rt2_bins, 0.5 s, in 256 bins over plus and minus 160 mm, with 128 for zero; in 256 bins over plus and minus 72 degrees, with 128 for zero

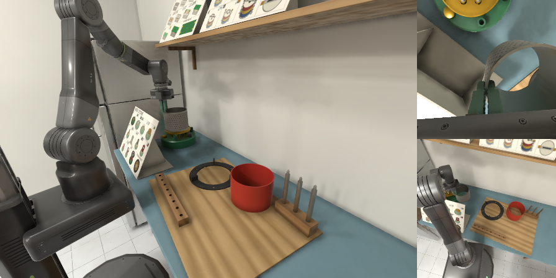R 505 151 269, 0 0 -100, 56 -83 0, 4. Base. Camera -14 -732 520, 63 67 -39, 72 -70 -4

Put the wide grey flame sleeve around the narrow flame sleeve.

0 127 211 166 128 128 140 255 128 128 128
